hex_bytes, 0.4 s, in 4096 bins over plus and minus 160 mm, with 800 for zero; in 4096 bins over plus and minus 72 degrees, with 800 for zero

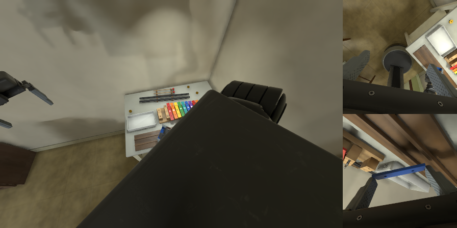R -71 745 321, -42 67 61, -38 48 -79, 92. L -473 315 209, 0 100 0, 66 0 75, 110. Base. Head -49 57. Camera 818, 0 84 54, 100 0 0

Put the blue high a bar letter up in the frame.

7EE7C77D679F7AF636341800800800800800800000800800800800800
